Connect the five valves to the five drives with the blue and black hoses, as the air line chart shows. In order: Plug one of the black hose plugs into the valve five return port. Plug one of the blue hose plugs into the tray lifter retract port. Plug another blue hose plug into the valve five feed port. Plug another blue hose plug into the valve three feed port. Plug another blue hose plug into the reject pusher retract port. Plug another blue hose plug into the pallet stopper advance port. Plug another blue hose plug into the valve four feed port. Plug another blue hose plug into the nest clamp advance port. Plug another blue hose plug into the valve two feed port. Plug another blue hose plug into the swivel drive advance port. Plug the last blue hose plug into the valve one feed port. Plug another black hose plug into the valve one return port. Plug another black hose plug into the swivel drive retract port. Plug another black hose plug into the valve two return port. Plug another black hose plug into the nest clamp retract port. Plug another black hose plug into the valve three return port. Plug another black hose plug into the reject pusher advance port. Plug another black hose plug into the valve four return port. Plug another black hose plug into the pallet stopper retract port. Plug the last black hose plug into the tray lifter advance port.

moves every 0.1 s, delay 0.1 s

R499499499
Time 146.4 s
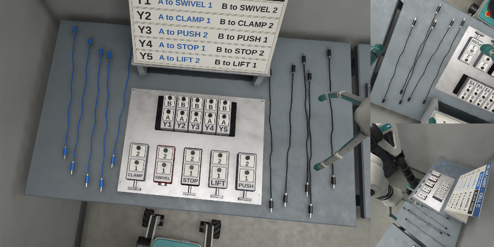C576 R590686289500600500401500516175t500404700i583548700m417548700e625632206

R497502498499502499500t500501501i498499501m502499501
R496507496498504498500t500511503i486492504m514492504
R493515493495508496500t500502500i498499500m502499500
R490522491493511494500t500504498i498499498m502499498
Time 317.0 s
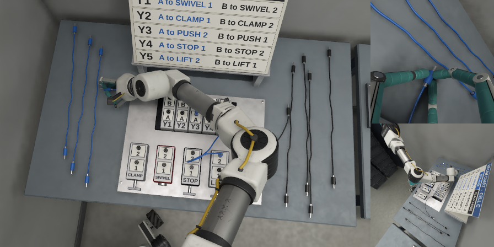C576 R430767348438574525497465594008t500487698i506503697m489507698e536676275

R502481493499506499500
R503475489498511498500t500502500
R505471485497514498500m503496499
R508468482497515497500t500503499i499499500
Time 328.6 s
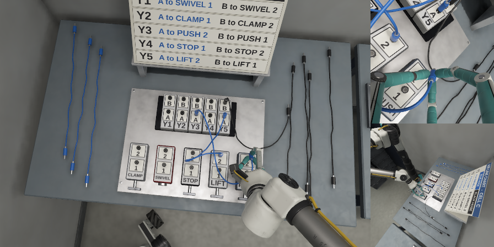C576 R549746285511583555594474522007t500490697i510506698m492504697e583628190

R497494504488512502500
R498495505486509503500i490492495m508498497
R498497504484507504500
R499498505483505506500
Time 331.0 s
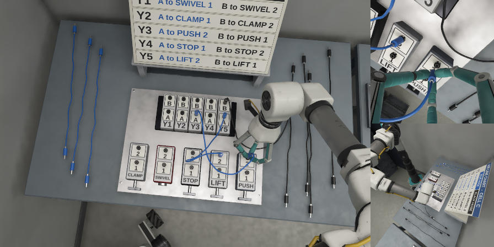C576 R548748286492595469600509500007t500490697i510505698m492504697e577632235

hold
hold
R499499498
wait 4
R499499498504500498500
R499500498507500497500
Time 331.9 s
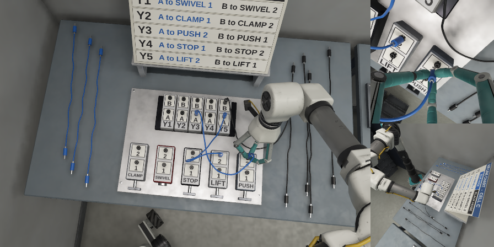C576 R548748286492595469600509500007t500490697i510505698m492504697e577632234

R499502498510500496500
R499503499510500496500
hold
R499500499504500499500
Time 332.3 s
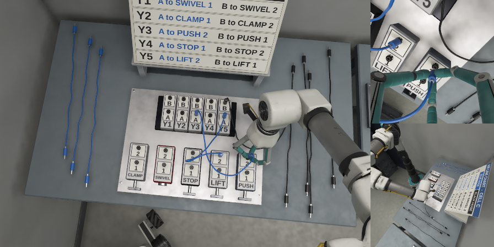C576 R549749286496598478600504500007t500490697i510505698m492504697e578629231

hold
R499499499i488493495m506497498
hold
hold
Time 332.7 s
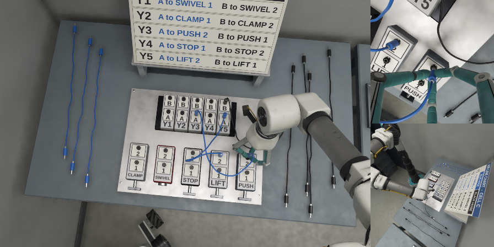C576 R549750286497598482600504500007t500490697i510505698m492504697e578629229

hold
R498499499
R498500499
R499501498
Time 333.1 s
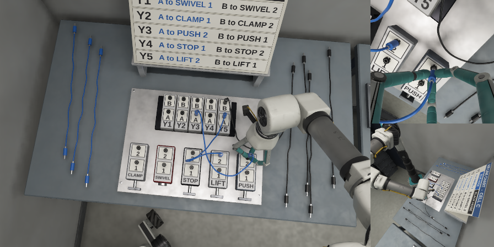C576 R548750286496598482600504500007t500490697i509505698m492504698e578629229

R500502498
R500502497
R499502498
R499503498
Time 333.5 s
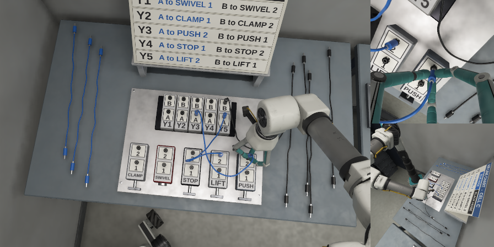C576 R549751286496598482600504500007t500490697i509505698m492504698e578629229

R499503499
hold
R499501500
Rm508498498
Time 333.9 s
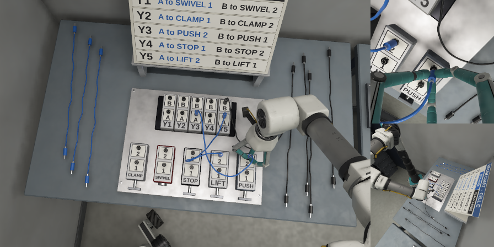C576 R549752286496598482600504500007t500490697i509505698m492504698e578629230

Rt500506498i488492494m509498497
R499500499t500508497i486490493m511496496
Rt500509497i484489492m513495495
Rt500510497i483489492m514495495
R499501499t500518493i473483486m524489489
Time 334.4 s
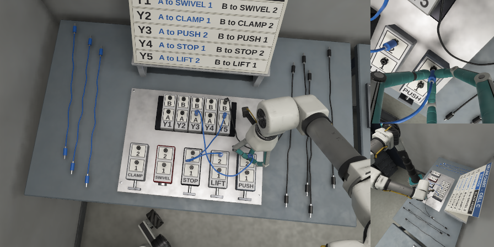C576 R549752286496598482600504500006t500490697i509505697m492503697e578629230

R499502499t500524489i466479480m531485483e500507503
R499504499t500525489i465478479m532484483
R499506499t500524490
R499507499m532485483
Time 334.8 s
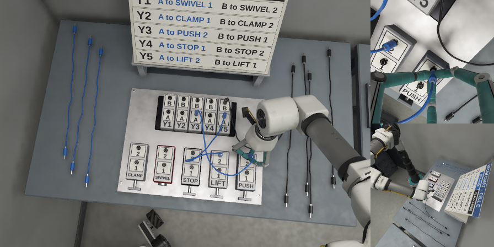C576 R549753286496598482600504500004t500492696i509506697m493503697e578630230

R498508500i465477479
R499508500
R499509500
hold
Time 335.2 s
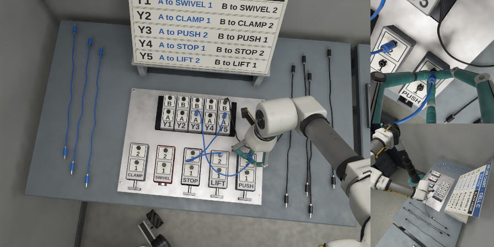C576 R548754286496598482600504500004t500491696i507506697m492502697e578631231

Ri468475480m534487483
hold
Rt499523490m535489482
hold
Rt499523490i469474480
hold
R500501499
R499498499t499523490i470473480m536490482
R500495499
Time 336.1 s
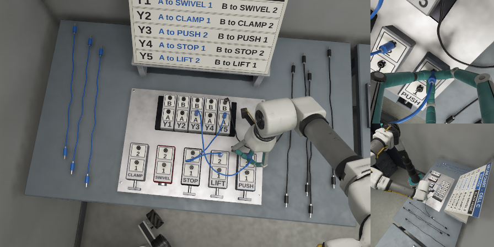C576 R548755286496598482600504500005t500491696i507506696m492502697e578631231

R500493499
hold
R499493500
hold
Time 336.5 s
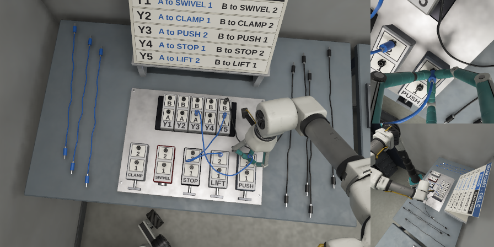C576 R549754286496598482600504500005t500491696i508505697m493502697e578630231

hold
hold
Rt499523490i466475478m534489482
R499495500t499516494i473479485m526493489
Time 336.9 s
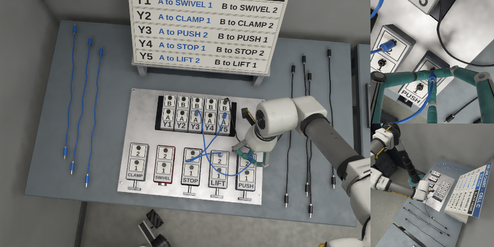C576 R549754286497598481600504500005t500491696i510504697m494504697e578630231

Rt499511496i479483489m519496492
R498496500t500506498i489492495m510498496
R498496501t500501500i499500500m500500499
R498493501t500500499i500501500m499500500
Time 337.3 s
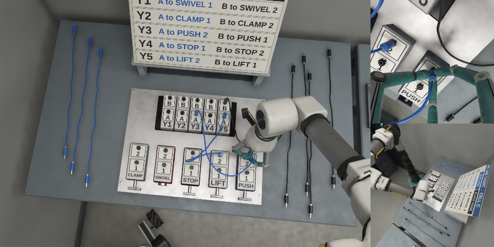C576 R549754286497598482600504500006t500490697i511503698m494504697e578630230

R499488500t500499499i501500499m499500499
R499482499t500499499i501501499m500500499
R499476499t500498500i502501500m500501499
R499467499t500498500m499501500e503495490
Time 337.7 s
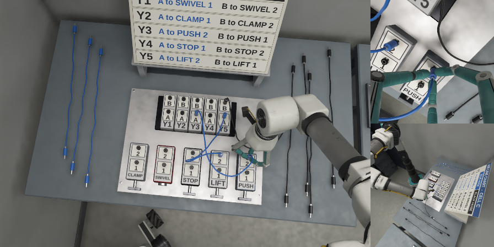C576 R549751286496598482600504500011t500488696i513505697m491506697e578629229

R500457498t500496501i503503501m494503501
R498452498500501499500t500495502i503503501m493503502
R495453499500503499500t500495503i503503502m494503502
R494463500500504498500t500496502i502502501
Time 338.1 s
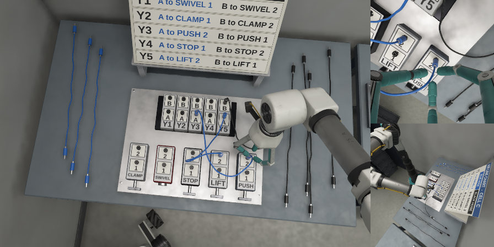C576 R549738286497598482600503500020t500484697i515508698m486508698e580625224

R495478501500503499500
Rm499500500
hold
Ri500501500
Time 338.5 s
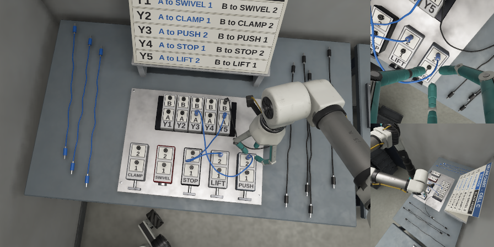C576 R547729286497598483600502497026t500480699i517509699m483510699e580622222

hold
R498498499501501499500e500505501
R491495502502507498500
R483491504503513496500
R476490506504518494500
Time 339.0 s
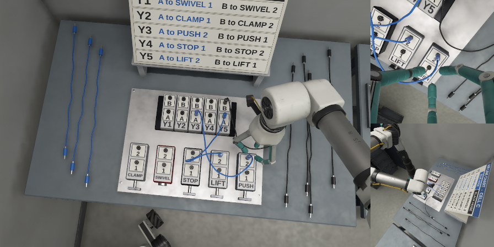C576 R547729287498599483600501494027t500480699i517510699m483510699e580623221

R473491507505520493500
R473492507505520493500
R473493507505521493500
R473493507505521493500
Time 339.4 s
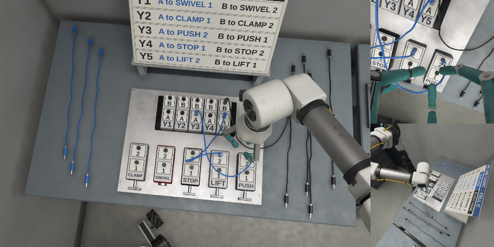C576 R539726289502599489596495473027t500480699i517510699m483510699e578621224

R472493507506521493500e495505520
R472493507506521493500
R472493507506521493500
R472493507505521493500
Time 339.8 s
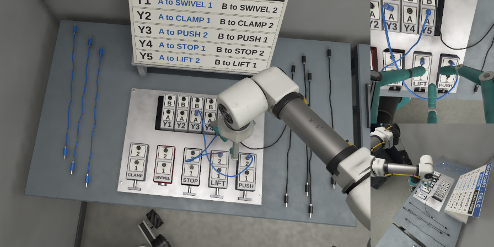C576 R530724292508599494586490449027t500480699i517510699m483510699e577622230

R472493507505521492500
R472493507505521492500
R471493508505521492500
R471493508505521493500
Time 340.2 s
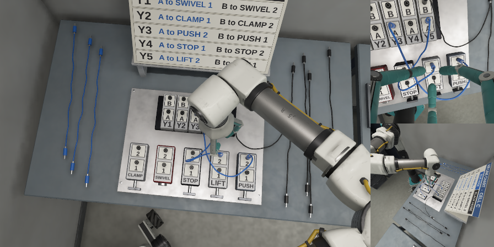C576 R521722295516599497569487429027t500480699i517510699m483510699e573625240

R471493507505522493500
R471495506504522493500
R469497503503521493500
R466500500500521493500
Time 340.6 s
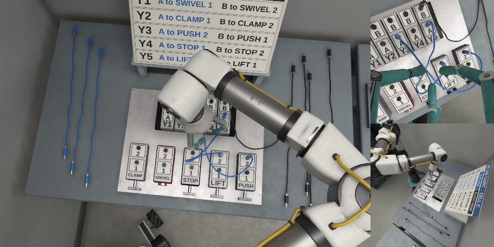C576 R512720298523597497548486413027t500480699i517510699m483510699e568632252

R462502497498522494500
R460503497497522495500
R459504496497522495500
R460504496497522495500
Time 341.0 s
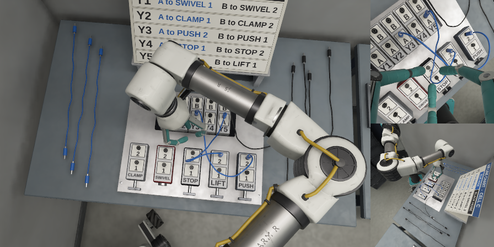C576 R500720298528595489523482404027t500480699i517510699m483510699e559643265

R461504495497522495500
R462504495496522495500
R462504495496522495500
R462504495496522495500
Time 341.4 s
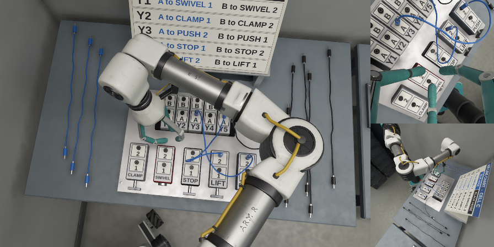C576 R487722296530593478497478403027t500480699i517510699m483510699e546654275

R461504495497522495500e467516518
R461505495497522495500e469509517
R462504496497522495500e470502516
R462504496496522495500e471499515
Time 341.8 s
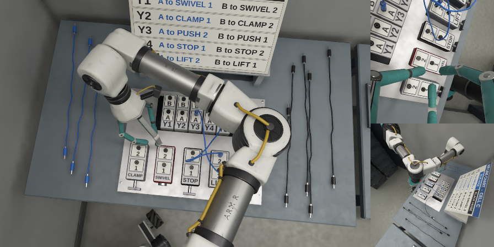C576 R474724294528590466470475408027t500480699i517510699m483510699e535660282

R461504496496522495500e472496514
R460505495496521496500
R461506494496521496500e474503510
R461511491494521496500
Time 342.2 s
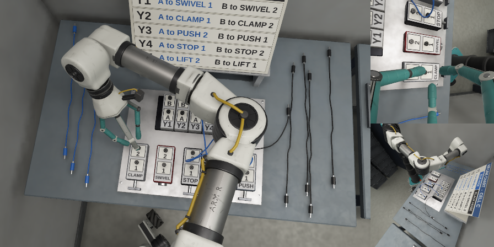C576 R460726293523586455446473420027t500480699i517510699m483510699e524660287

R460518488493521497500
R459524485491520498500
R458528484490519499500
R457529484489519499500
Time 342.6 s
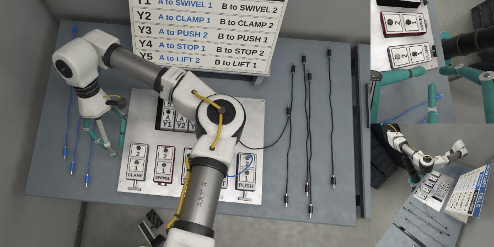C576 R446731289515581444427470438027t500480699i517510699m483510699e515664289

R457530485488519499500t500501500i499499500m501500500
R457530485488519499500i500499500
R458531486489519499500
R465533484491516499500
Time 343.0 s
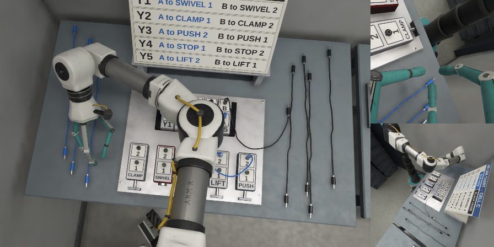C576 R431741283502572431415464460026t500481699i517510699m483510699e506674289

R473537482494512500500
R484539481497507500500
R491538481
R496531485
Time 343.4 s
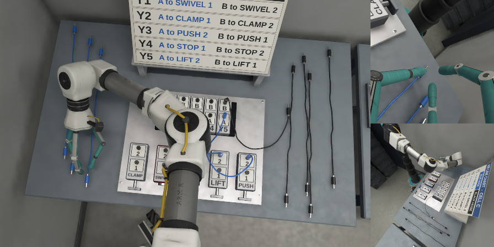C576 R420753277492566425410463477025t500481699i517509699m483510699e500682286

R498523488
R499513492
hold
R499501498
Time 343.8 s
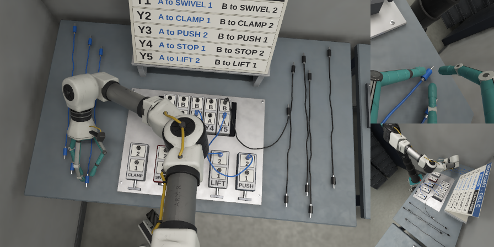C576 R419762273491566425410462478025t500481699i517509699m483510699e499687284

hold
hold
hold
R499503495500501500500i499500500
R498507492500502500500
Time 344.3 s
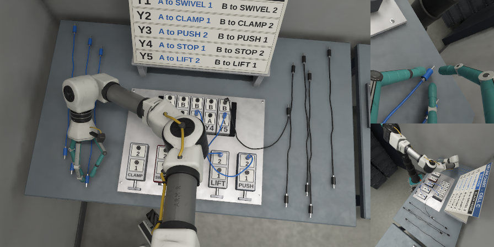C576 R418763273491566425410462478025t500481699i517509699m483510699e499687284

R498509491t500504499i494497499m505497499
R499509493t500502500i499499500m501499500
R499508496t500503499i497498499m503498499
R499506498t500504499i495497498m505497498
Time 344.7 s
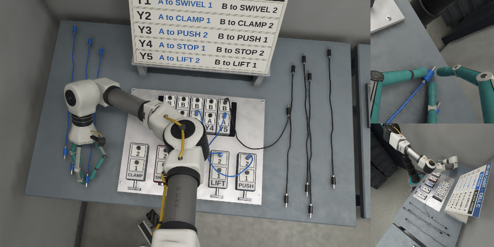C576 R418766271490566425410462479019t500483699i514508699m486508699e499688284

R500504499t500499500i500501500m499500500
R500503499t500501500i497498500m503498500
Rt500501500i497498499m504497499
Rt500502500i496497499
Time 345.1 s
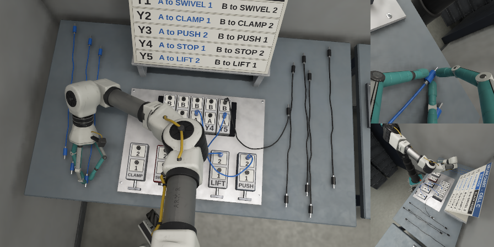C576 R418767271490565425410462479013t500487698i511506698m489507698e498689283

R500502499t500502500i497498499m504497499
Rm504496499
hold
Ri498499500
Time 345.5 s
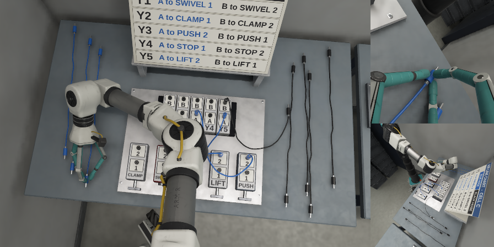C576 R418767271490565425410462480008t500489697i507504697m490508698e498689283

Rm504495498
hold
hold
R499500498
R499497498
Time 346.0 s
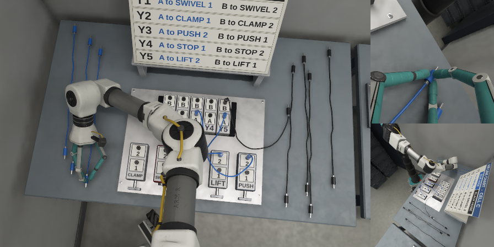C576 R418767271490565425410462480008t500489697i507504697m490507698e498689283

R499494499
R500489499
R502482499t500501500i502502500m502497499
R504477500i502502501
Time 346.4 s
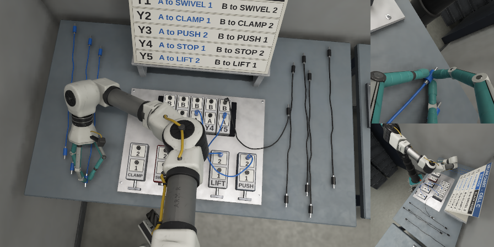C576 R418765271490566425410463479008t500487698i506503697m489507698e499689283

R508471503500499500500t500502500i500501501
R513468507500496500500i499499500
R518472512500491500500
R523479516500487500500t500504499m503496499
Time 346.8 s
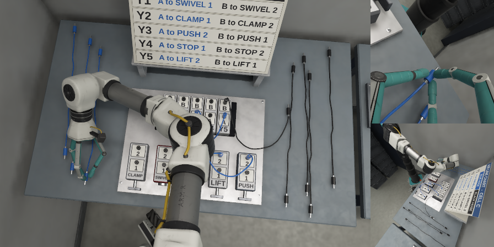C576 R421756273491566425410462477009t500487699i507504698m489506698e502685285

R526486519499484500500
R528489520499482500500
R530491520500480500500
R531491520500480500500
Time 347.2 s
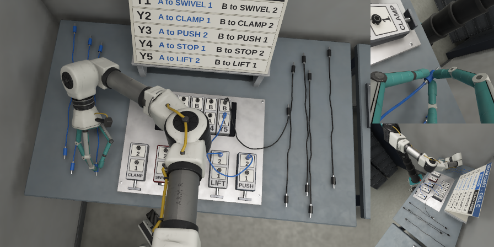C576 R431752279505565424416462461009t500488699i507504698m489507699e500681287

R531492520500480499500e487486507
R530493520500481499500e487481509
R529496521501481500500e485478509
R528499522501481500500e484478508
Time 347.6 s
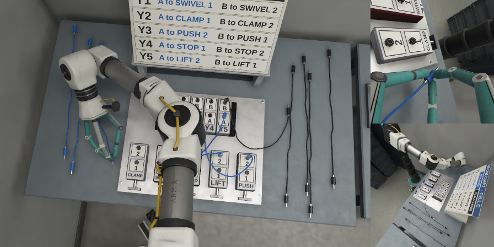C576 R442749287522565427427462443009t500488699i507504698m489507699e496676289

R526505522501483500500e481483506
R522509522501485499500
R517510518500489499500
R511508513500492500500
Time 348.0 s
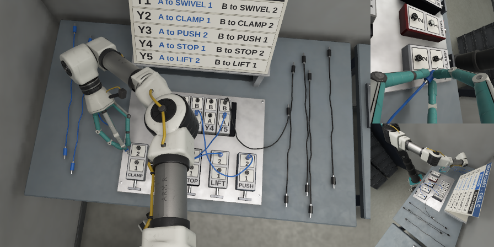C576 R452752296536565433439462430009t500488699i507504698m489507699e491670291

R507505507501495500500
hold
hold
hold
